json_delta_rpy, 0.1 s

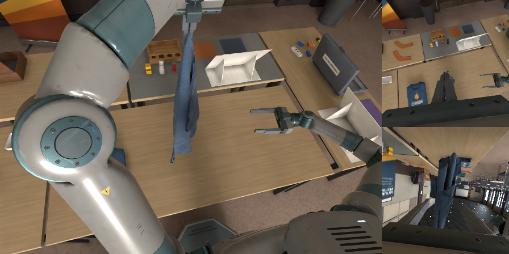R 575 -254 434, 18 98 -5, -98 18 0, 100. L 655 91 891, 44 -9 -89, -12 -99 4, 3. Base. Camera 158 228 1253, 47 -18 -86, -23 -97 7

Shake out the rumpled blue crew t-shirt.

{"right": {"position": {"x": -0.4, "y": 0.7, "z": -0.5}}}
